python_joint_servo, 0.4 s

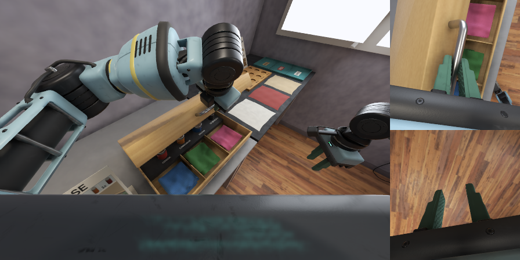R joints 106 88 -105 124 86 -84 -44, 314 -426 1012, 0 0 -100, 99 -16 0, 33. L joints 101 6 -77 101 66 -99 42, 437 -64 1170, 48 -9 -87, -67 -68 -30, 12. Torso joints 515. Base. Head 0 49. Camera 93 0 1437, 66 0 -75, 0 -100 0
right.servo_j([1.855, 1.531, -1.841, 2.164, 1.503, -1.461, -0.771])
right.gripper.move(0.033)
left.servo_j([1.758, 0.099, -1.336, 1.764, 1.146, -1.728, 0.741])
left.gripper.move(0.012)
torso.move(0.515)
base.move(0.000, 0.000, 0.000)
head.move(0.002, 0.851)

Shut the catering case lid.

right.servo_j([1.853, 1.532, -1.842, 2.163, 1.502, -1.459, -0.772])
left.servo_j([1.701, 0.026, -1.389, 1.770, 1.113, -1.719, 0.830])
left.gripper.move(0.000)
